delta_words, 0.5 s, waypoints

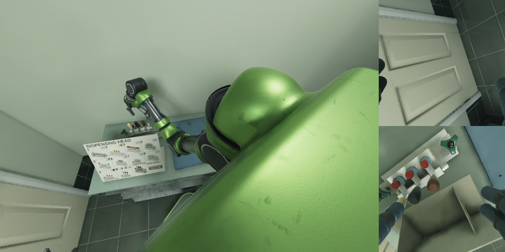R -309 616 515, 5 100 -2, 97 -6 -25, 90, tips 0 -54 145, 12 54 147, -12 53 146. L -569 809 -163, -65 71 28, 65 71 -27, 126, tips 0 75 145, 12 -74 147, -12 -74 147. Base. Head -52 55. Camera 919, 0 82 57, 100 0 0

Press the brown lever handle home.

R right 39 down 14 away 13 tipaway 5 ccw 8 tipleft 8 close 43t500523500i500477500m500477500 L right 0 tipaway 0 B500500500 E500500
